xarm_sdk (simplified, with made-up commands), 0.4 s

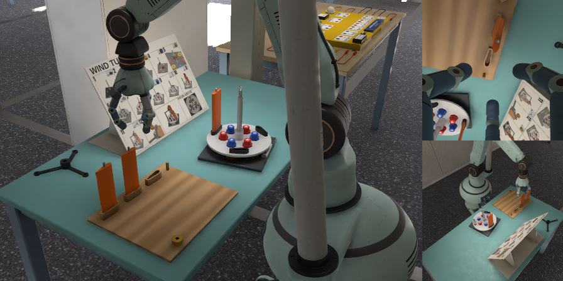R 401 58 208, 0 0 -100, 95 -32 0, 56, tips 0 -36 147, 31 18 147, -31 18 146. Base. Camera -242 794 713, 44 -75 -50, -86 -50 0
arm.set_servo_cartesian([401.2, 58.4, 207.5, 179.8, -0.1, 71.2])
arm.set_gripper_position(334)
arm.move_thumb(0.0, -36.4, 146.9)
arm.move_index(30.7, 18.0, 146.8)
arm.move_middle(-31.0, 18.0, 146.4)
base.move(0.0, 0.0, 0.0)

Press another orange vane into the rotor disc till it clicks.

arm.set_servo_cartesian([405.3, 91.4, 187.3, 179.9, 0.1, 85.7])
arm.set_gripper_position(335)
arm.move_index(30.3, 17.5, 146.8)
arm.move_middle(-30.3, 17.7, 146.8)
